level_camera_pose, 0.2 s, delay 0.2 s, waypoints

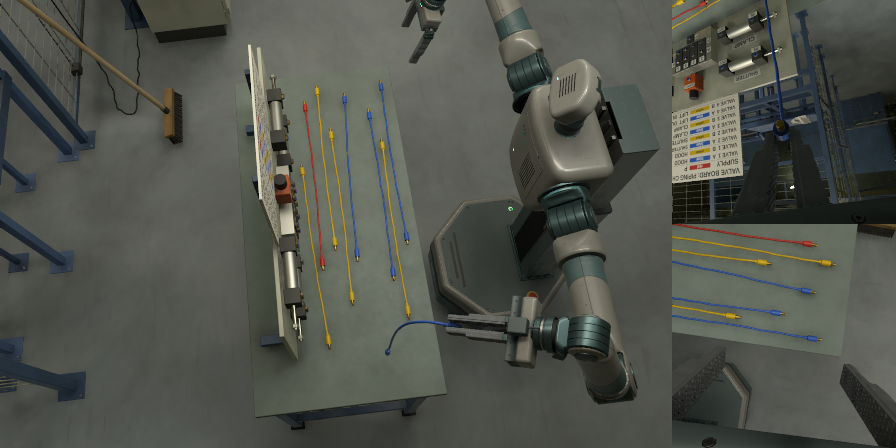R 171 1507 1220, -29 96 -4, -12 0 99, 128. L 195 1228 274, -86 47 20, -23 1 -97, 14. Base. Camera 2715, -4 93 38, 100 4 0
R543877555471596496488500599128 L549807319414547520477501403014 B500500500

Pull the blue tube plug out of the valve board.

L549807319414547520477501403000 B499500500
